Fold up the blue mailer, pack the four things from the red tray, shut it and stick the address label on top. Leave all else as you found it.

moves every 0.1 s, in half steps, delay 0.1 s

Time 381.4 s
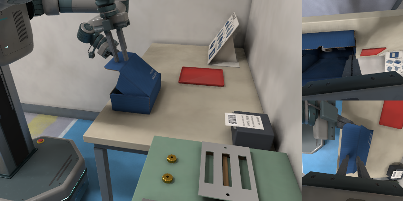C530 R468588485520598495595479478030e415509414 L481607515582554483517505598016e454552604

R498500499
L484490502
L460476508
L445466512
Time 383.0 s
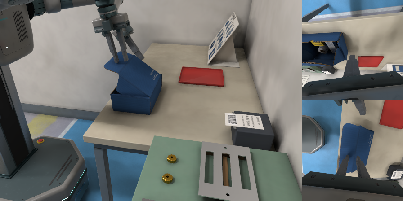C530 R468588484520598495595479478030e415509414 L491604530551581472522518596000e443539632

L587510462492512542500
L587510451494512543500
L580512442494512543500
L562514437492512540500
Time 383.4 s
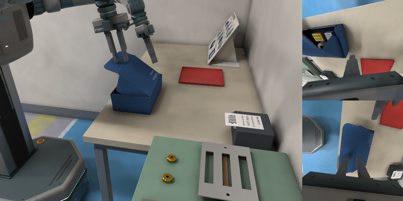C530 R468588485520598495595479478030e415509414 L507607524526590466523529593000e449539619

L543516437494512536500
L524514447495510528500
hold
L500502485498502506500
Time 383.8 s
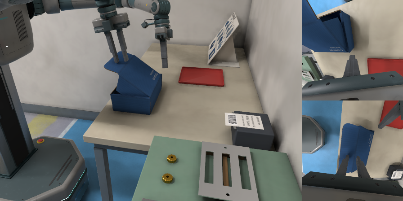C530 R468588485520598495595479478030e415509414 L514610514503592461522537590000e455544603

L497498497
hold
hold
L497506471500500504500
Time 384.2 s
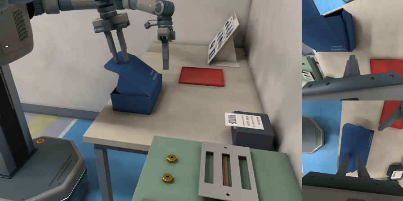C530 R468588485521598495595479478029e415509414 L515610513502592461522538590000e455544602

L496512440499502508500
L489518416499504513500
L486520412499504513500
L483520413498504510500
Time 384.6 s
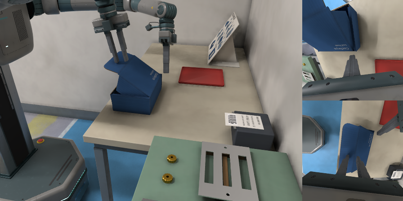C530 R468588485520598495595479478030e415509414 L514612503496592460521540589000e457547589

L484518416498502510500
L481518415
R498498499 L476516410
R496492500 L472516415500500500500
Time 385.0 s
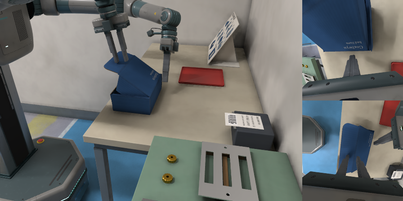C530 R468588485520598495595479478030e415509414 L511616488490591459520542589000e458550575

R494486500500502500504 L470516425
R491484501 L471510449
R488486502501500503506 L474506472
R485492505502500505500 L478502491
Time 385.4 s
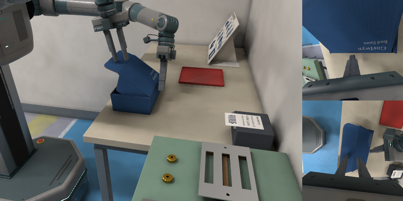C530 R468587484520598495595479478038e414507413 L507619476490591460520541589000e457551568

R483494504501500507500 L480500501
R488498504 L486500503
R493498501
hold
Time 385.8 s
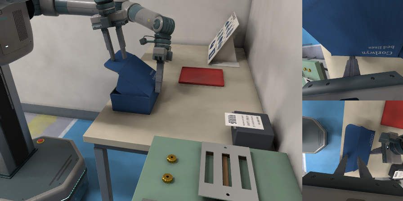C530 R466586485517598496596482477038e414507413 L504619475491591460520542589000e458551570

hold
R498502499500500500507
R500506500499500497514
R502508501
R503510499499500497518
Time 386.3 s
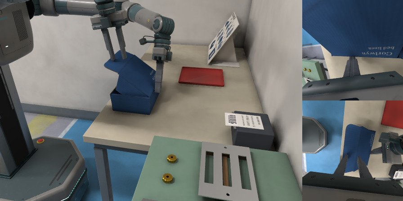C530 R466586485518598496596482478038e414508413 L504619475490591459520542589000e458551570

R505512498
R505514498499500497523
R503512499
R500512500500500496505
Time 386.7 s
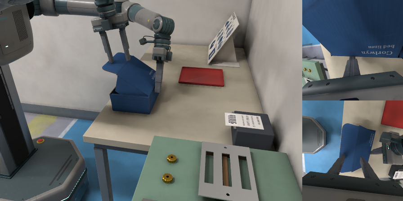C530 R467589485519598495596481478061e415509414 L504620475490591459520542589000e458551570

R503512499
R503514499
R503512497499500497500
R505512498
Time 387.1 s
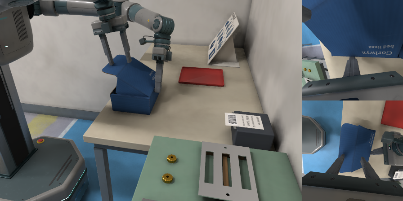C530 R467591484520598495595479478066e415510413 L504619475490591459520542589000e458551570

R504512500500500496500
R504512500500500496500
R504512500498500495500e501504503
R504510500498500495500 Le499498493
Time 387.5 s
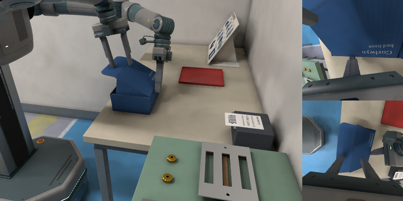C530 R468593484522597495595478478066e416511413 L504619475490591459520542589000e458551570

hold
L497496501
hold
hold
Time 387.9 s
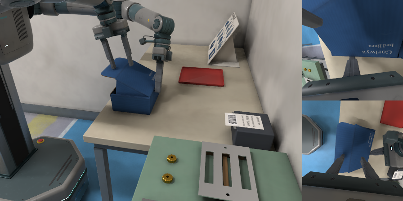C530 R469594484523597494594476478066e416510414 L504619475491591459520542589000e458550570

R500486500501500503508
R503472499502500505516
R503462499502500505500
R500462500501500507511
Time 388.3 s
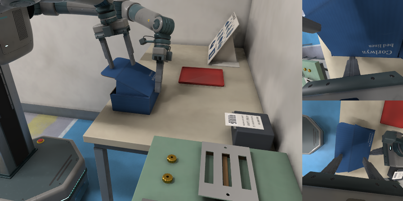C530 R469592484521598495595478478082e415509414 L504619475490591459520542589000e458550570

R496466500503500510500
R490468503504500512511
R486474503504500512500
R481480503504500512508
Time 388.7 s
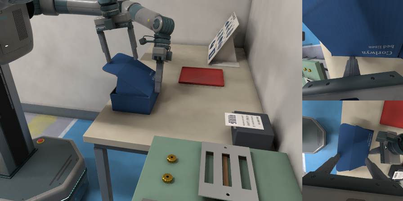C530 R469586484515599497596484477104e415508414 L504619475490591459520542589000e458550570

R479490504502500512500
R481498505502500512508
R485506505502500512500
R488510504502500512500
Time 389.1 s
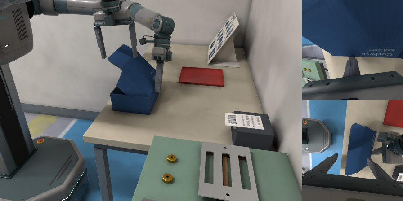C530 R466585485508600498597492477120e416509414 L504619475490591459520542589000e458550570

R491514501503500510500
R494518500501500507505
R496524499501500507500
R496526500
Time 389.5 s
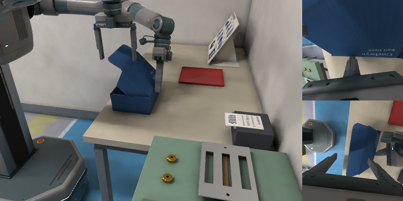C530 R465588485502600499597498477125e417511415 L504619475490591459520542589000e458550570

R497520501501500503500
L497498501
hold
hold
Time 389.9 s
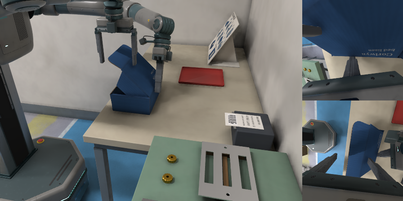C530 R464591485500600500597500477125e417513415 L504619475490591459520542589000e458550570

R496502500500500504493
R493508501501500507487
R493512501503500510500
R493512501502500512493
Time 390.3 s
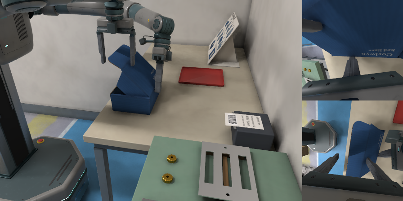C530 R464592485498600500597502477112e418515415 L504619475490591459520542589000e458550570

R493512501504500512500
R491512501504500512494
R493514501502500512500
R493514501502500512493
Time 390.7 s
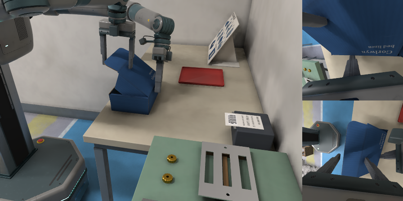C530 R463594485491600502597509477099e419518415 L504619475490591459520542589000e458550570

R492514503502500512500
R492512503503500510500
R495510502501500507500
hold
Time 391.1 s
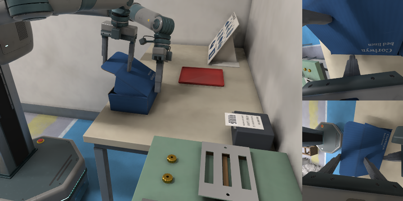C530 R462596485485599504596516477092e420520417 L504619475490591460520542589000e458550570

hold
hold
R503500499
R505500498499500497500
R507500499
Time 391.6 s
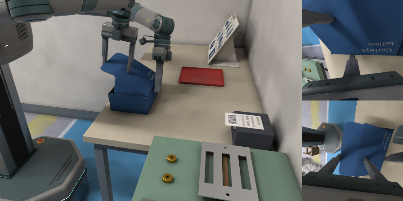C530 R462597485484599504596517478092e421521417 L504619475490591459520542589000e458550570

R508500497498500495500
R507500499499500493500
R505500498498500488500e496490499
R503500499497500486500
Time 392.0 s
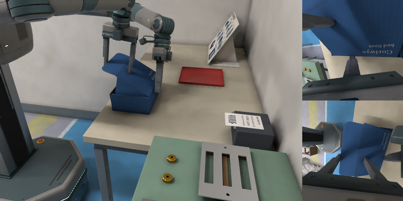C530 R464597485487599503596513477092e420520417 L504619475490591459520542589000e458550570

R503502499497500486500
R502502501497500486500
R503504499497500486500
R503504499496500483500
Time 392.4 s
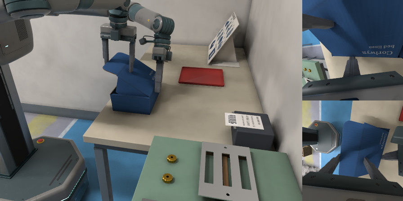C530 R465598485496600501597505477092e419517415 L504619475490591459520542589000e458550570

R505506498496500483500
R505506498495500481500
R504506500495500481500
R503504499497500481500
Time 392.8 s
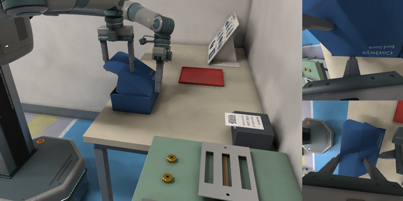C530 R466599484506600498597493477092e418516414 L504619475490591459520542589000e458550570

R504504500497500481500
R504504500496500483500
R504506500495500485500
R504506500497500486500
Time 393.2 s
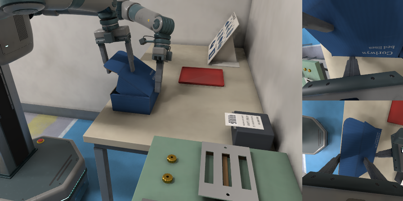C530 R467600484517598496596482477092e417514414 L504619475490591460520542589000e458550570

R504506500497500486500
R503506499497500486500
R503504499497500486500
R502502501
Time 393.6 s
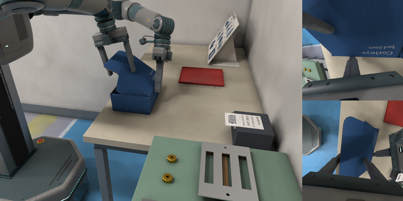C530 R468601484526596494594474478092e417514413 L504619475490591459520542589000e458550570

hold
hold
hold
hold
R491494501501500507508
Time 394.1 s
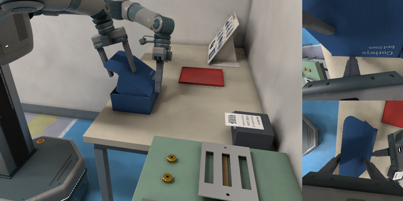C530 R469602484529596494593471478092e417514413 L504619475490591459520542589000e458550570

R487490501504500517517
R484490502505500524500e504504501
R483492504507500526500
R484496507507500526500
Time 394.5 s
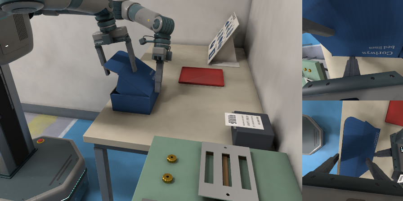C530 R466600484517598496596483477109e417514413 L504619475490591459520542589000e458550570

R484498507505500524500
R486498503505500524500
R487500501505500524500
R488500502505500524500
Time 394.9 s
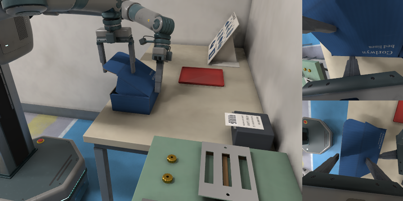C530 R464600485502600500597498477109e418517414 L504619475490591459520542589000e458550570

R488500502505500524500
R491500501505500526500
R491500501505500524500
R493502501504500517500
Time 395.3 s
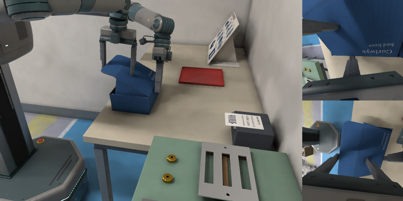C530 R463600485487599503597513477109e420520416 L504619475490591459520542589000e458550570

hold
hold
hold
R500502500
R505502498
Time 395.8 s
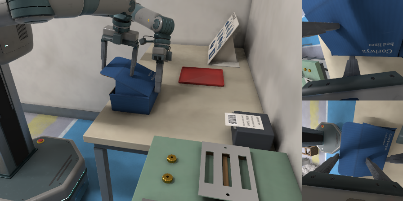C530 R463600485484599504596516478109e421522417 L504619475490591459520542589000e458550570

R507502499
R508500497
R507500499
R507500499499500497500
